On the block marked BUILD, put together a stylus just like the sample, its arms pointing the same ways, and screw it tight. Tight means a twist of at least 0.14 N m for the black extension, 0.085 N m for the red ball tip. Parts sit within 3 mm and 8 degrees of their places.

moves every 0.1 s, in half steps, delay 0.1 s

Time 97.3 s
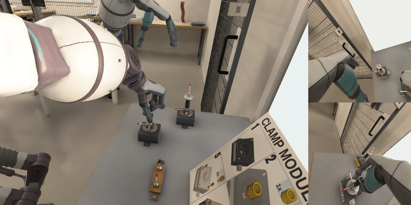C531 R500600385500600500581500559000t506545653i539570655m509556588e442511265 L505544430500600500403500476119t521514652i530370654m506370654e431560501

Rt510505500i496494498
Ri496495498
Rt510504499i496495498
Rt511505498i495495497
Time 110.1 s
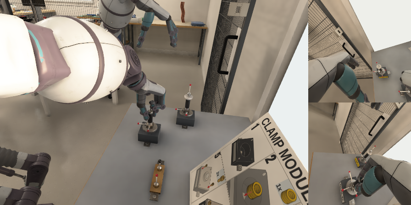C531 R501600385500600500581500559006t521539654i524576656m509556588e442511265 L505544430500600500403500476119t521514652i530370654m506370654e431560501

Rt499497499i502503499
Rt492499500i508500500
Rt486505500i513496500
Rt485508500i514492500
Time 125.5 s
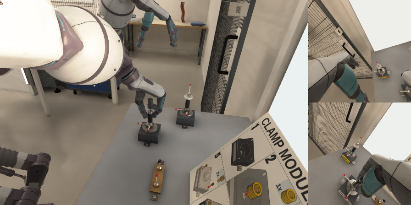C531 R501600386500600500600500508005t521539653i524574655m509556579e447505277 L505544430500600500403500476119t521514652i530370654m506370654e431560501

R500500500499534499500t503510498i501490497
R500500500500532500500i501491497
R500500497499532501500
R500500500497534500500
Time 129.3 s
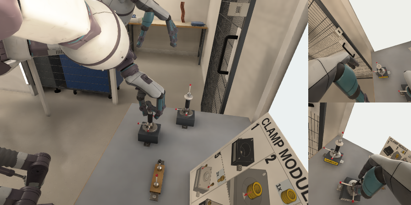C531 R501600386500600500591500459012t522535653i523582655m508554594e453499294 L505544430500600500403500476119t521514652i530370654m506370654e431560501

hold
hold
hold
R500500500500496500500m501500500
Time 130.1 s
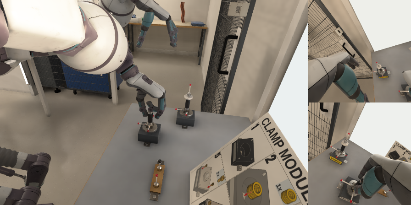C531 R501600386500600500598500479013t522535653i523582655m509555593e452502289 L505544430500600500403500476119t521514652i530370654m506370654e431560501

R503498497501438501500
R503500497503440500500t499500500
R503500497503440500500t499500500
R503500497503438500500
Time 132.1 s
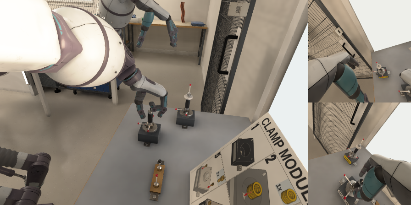C531 R502600386499600500598501519028t521524653i522591655m509555593e446506275 L505544430500600500403500476119t521514652i530370654m506370654e431560501

R500500500500502500500
hold
hold
hold
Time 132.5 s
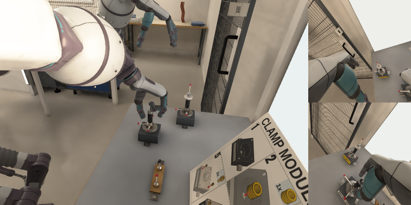C531 R502600386500600500599500517028t521524653i522591655m509555593e446505276 L505544430500600500403500476119t521514652i530370654m506370654e431560501

hold
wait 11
R500500500500488500500
R500500500500466500500
R500500497500448500500
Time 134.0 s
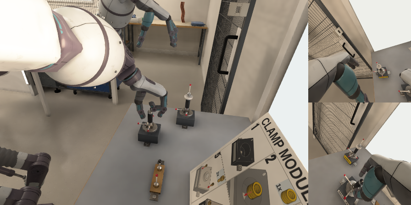C531 R502600386500600500597500522028t521524653i522591655m509555593e446506275 L505544430500600500403500476119t521514652i530370654m506370654e431560501

R500500497500442500500
R501500499500444500500
R503500500501446501500
R501500499501448501500
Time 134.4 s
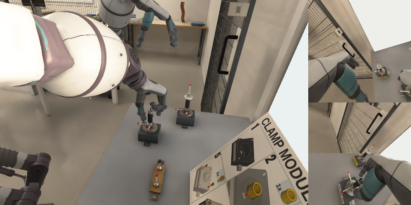C531 R502600386500600498582501557028t521524653i522591655m509555593e443508269 L505544430500600500403500476119t521514652i530370654m506370654e431560501

R501498499503454500500
R500500500501462501500
R501500499501466501500
R500500500501468501500
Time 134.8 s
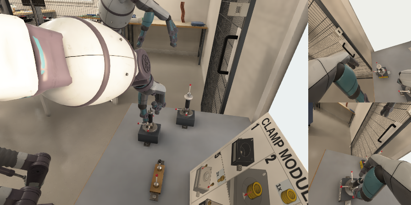C531 R502600385500600499561501579028t521524653i522591655m509555593e442511265 L505544430500600500403500476119t521514652i530370654m506370654e431560501

R500500500501468501500
R500500500501466501500
R501500501500462500500
R500502500500460500500
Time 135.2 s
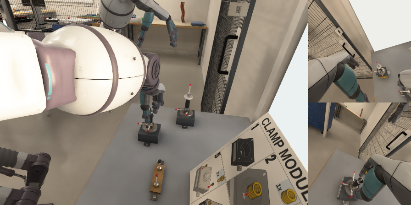C531 R502600386500600500544500590028t521524653i522591655m509555593e443516263 L505544430500600500403500476119t521514652i530370654m506370654e431560501

R500502500500458500500
R501502499500458503500
R501500499500454503500
R500500500499448501500
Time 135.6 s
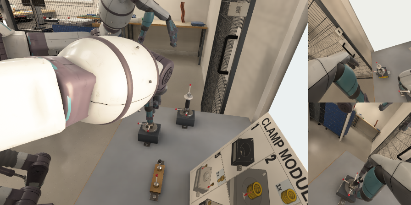C531 R502600385500600499517500599028t521524653i522591655m509555593e445524263 L505544430500600500403500476119t521514652i530370654m506370654e431560501

R501502501500444500500
R501502501500444500500
R503502500499442501500
R500500500499440501500
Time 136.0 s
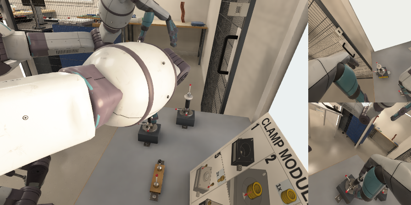C531 R502600385501600500480500598028t521524653i522591655m509555593e451530267 L505544430500600500403500476119t521514652i530370654m506370654e431560501

R500500503499440501500
R500500500499442501500
R500500500499442501500
R500502500497440500500
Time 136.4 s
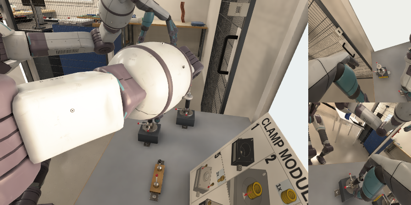C531 R502600385500600501438500579028t521525653i522591655m509555593e457534276 L505544430500600500403500476119t521514652i530370654m506370654e431560501

R500502503497440500500
R501502501497440500500
R501500501497450500500
R500500500496472499500
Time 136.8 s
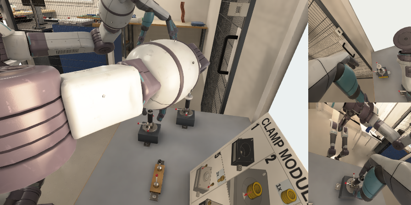C531 R502600385500600501412499547028t521524653i522591655m509555593e462535287 L505544430500600500403500476119t521514652i530370654m506370654e431560501

R501500499496490499500
R500500497
hold
hold
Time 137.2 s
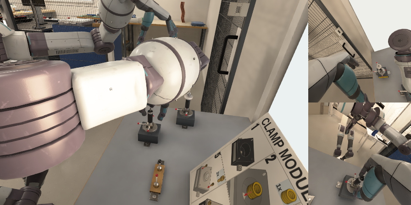C531 R502600385500600500408500540028t521525653i522591655m509555593e464535291 L505544430500600500403500476119t521514652i530370654m506370654e431560501

hold
hold
hold
Rt500505500i500497500
Rt500506500i500495500
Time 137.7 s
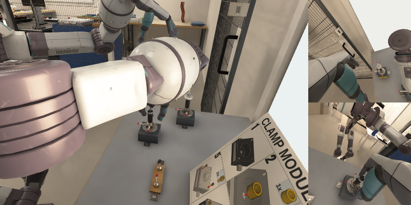C531 R502600385500600499408501540028t521525653i522591655m509555593e464535291 L505544430500600500403500476119t521514652i530370654m506370654e431560501

Rt500506500
Rt500505500i501495500
Rt500504500i501495500
Rt500504500i501495500
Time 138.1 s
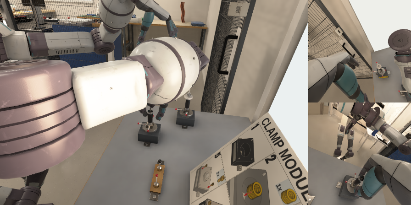C531 R502600385500600499408501540019t522531653i522586655m509555593e464535291 L505544430500600500403500476119t521514652i530370654m506370654e431560501

Rt500504500i500495500
Rt500504500i500498500
Rt500504500i500501500
Rt500504500i500501500
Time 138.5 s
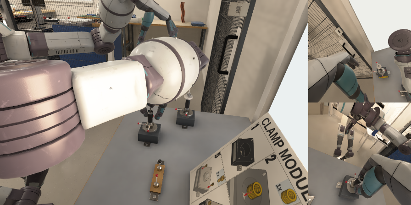C531 R502600385500600499408501540011t522536653i523582655m509555593e464535291 L505544430500600500403500476119t521514652i530370654m506370654e431560501

Rt500504500
Rt500505500
hold
Rt500504500
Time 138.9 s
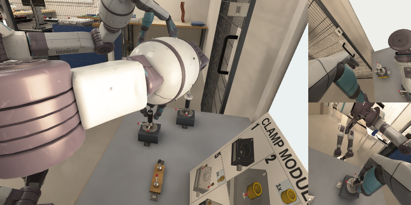C531 R502600385500600499408501540007t522542653i523583655m509555593e464535291 L505544430500600500403500476119t521514652i530370654m506370654e431560501

Rt500504500
Rt499504500
Rt499502500
Rt500503499i500495499m500500499
Rt501506497i501491498m500499496
Rt501505498i501493499
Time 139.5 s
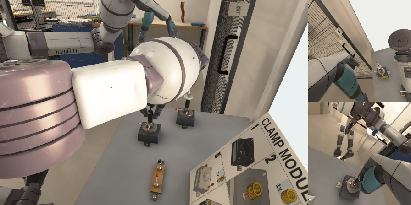C531 R502600385500600499408501540003t522545654i523583655m509555593e464535291 L505544430500600500403500476119t521514652i530370654m506370654e431560501

Rt500505498i501493498m500500496
Rm500500496
Rt500506498m500500496
Rm500500496
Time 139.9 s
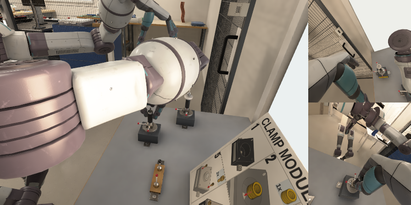C531 R502600385500600499408500540002t522545653i523581654m509554587e464535291 L505544430500600500403500476119t521514652i530370654m506370654e431560501

Ri501493499m500500496
Rm500500496
Rt500507498m500500496
Ri501492498
